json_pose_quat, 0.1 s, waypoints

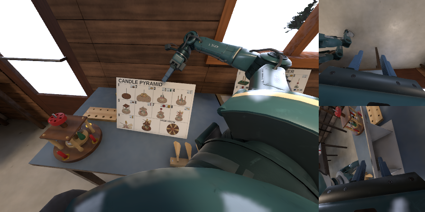R 445 -390 274, 11 65 -75, 55 -67 -50, 36. L 327 469 285, 0 -1 -100, 89 45 0, 51. Base. Head -40 43. Camera 92 -53 548, 55 -47 -69, -65 -76 0
{"right": {"position": [0.445, -0.390, 0.274], "rotation": [0.319, -0.901, -0.255, -0.151], "gripper": 0.036}, "left": {"position": [0.327, 0.469, 0.285], "rotation": [0.000, 0.523, 0.852, -0.003], "gripper": 0.051}, "base": [0.000, 0.000, 0.000], "head": [-0.701, 0.758]}

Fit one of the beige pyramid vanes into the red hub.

{"right": {"position": [0.449, -0.375, 0.258], "rotation": [0.316, -0.901, -0.254, -0.152]}, "left": {"position": [0.326, 0.470, 0.285], "rotation": [-0.003, 0.523, 0.852, -0.003]}, "base": [0.000, -0.001, 0.000], "head": [-0.684, 0.758]}
